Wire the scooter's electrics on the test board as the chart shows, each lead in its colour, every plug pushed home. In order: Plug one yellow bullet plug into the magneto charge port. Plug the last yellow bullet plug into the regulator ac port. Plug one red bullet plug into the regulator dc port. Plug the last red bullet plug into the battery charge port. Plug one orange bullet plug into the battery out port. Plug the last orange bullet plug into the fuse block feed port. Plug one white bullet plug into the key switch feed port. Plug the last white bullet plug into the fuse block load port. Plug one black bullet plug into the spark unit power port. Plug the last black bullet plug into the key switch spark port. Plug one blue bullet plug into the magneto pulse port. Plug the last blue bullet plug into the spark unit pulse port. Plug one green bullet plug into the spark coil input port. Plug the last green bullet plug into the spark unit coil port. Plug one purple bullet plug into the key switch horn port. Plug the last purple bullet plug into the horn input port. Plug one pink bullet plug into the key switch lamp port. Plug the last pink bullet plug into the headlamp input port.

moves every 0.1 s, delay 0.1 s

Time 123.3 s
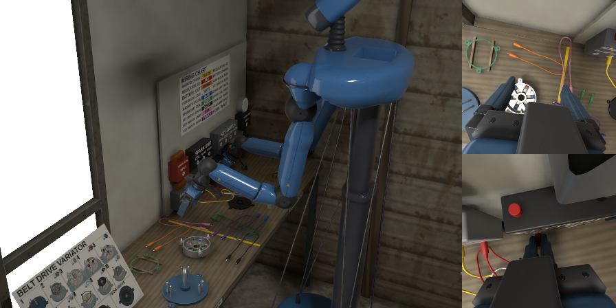C524 R487803854455586523544499590011e584744806 L455775721462591519544499590094e552747699

R497501502504500498500
R497500501502500500500
R497500501498500502500
R497500501497500502500
R497499502
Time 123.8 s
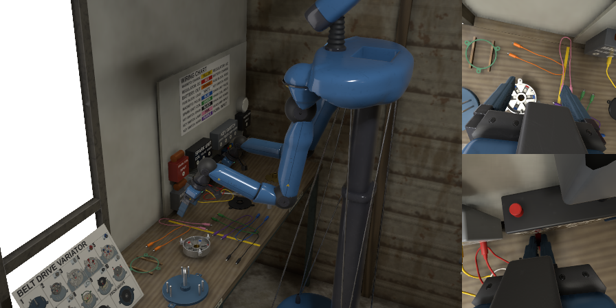C524 R487803854455586523544499590011e584744807 L455775721462591519544499590094e552747699

hold
R497498502501500500500
hold
R496499502
R495499503501500501500
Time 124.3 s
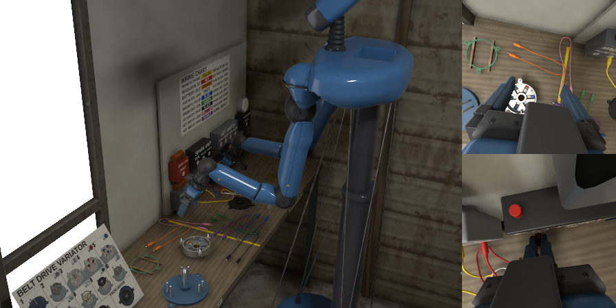C524 R487803854456587523544498590011e584743807 L455775721462591519544499590094e552747699

R495499503501500500500
R494499503500501500500
R494499503500501500500
hold
R494500504500500500500
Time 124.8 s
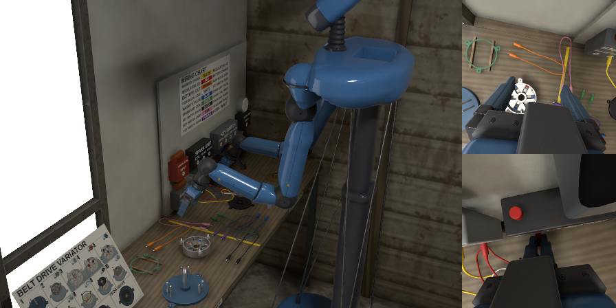C524 R486803854459588523544498590011e582743807 L455775721462591519544499590094e552747699

hold
hold
R495499503501500500500
R498501501500500500500
hold
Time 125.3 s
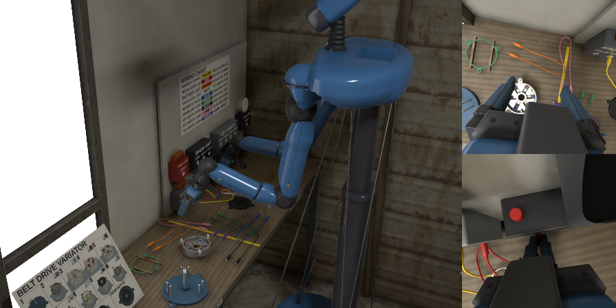C524 R486802854460589522544497590011e581742808 L455775721462591519544499590094e552747699

hold
hold
hold
R499501501
R500501500
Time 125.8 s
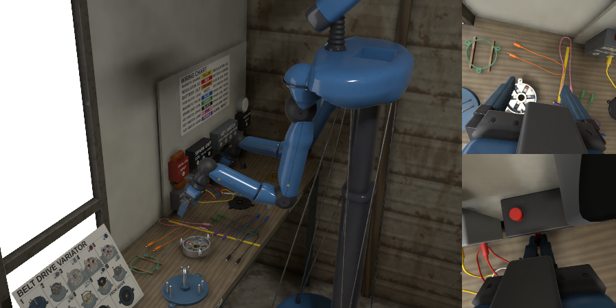C524 R486802854460589522544498590011e582743808 L455775721462591519544499590094e552747699

R501501500
hold
R502501499
R503501499
hold
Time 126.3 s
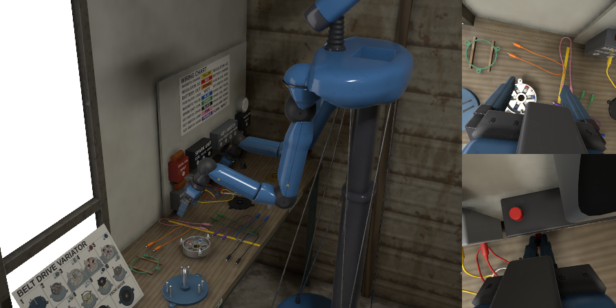C524 R486803854459588522544498590011e582743807 L454775721462591519544499590094e552747699

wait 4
R501499500500500500500
hold
hold
hold
R501499500
hold
hold
hold
R501499500500500500516
hold
hold
R500500500
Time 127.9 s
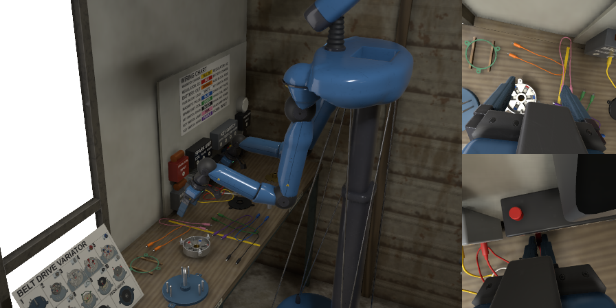C524 R486802855459588522544498590026e583743807 L455775721462591519544499590094e552747699

hold
hold
R501498499 L500500501500499500460
R506494496500500499500 L501498504500497500460
R511490493 L503496508500494501460
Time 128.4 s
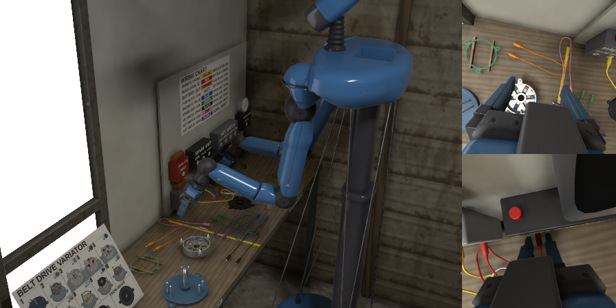C524 R487802854459588522544498590027e583743807 L455775722462591519543499590094e552747699

R514483491 L504494512500490501460
R515477489 L504493517501487501460
R516473487500498500500 L504492520501485502468
R516472485500496500500 L505491520500483502500
R516471483499494500500 L505491520500483501500
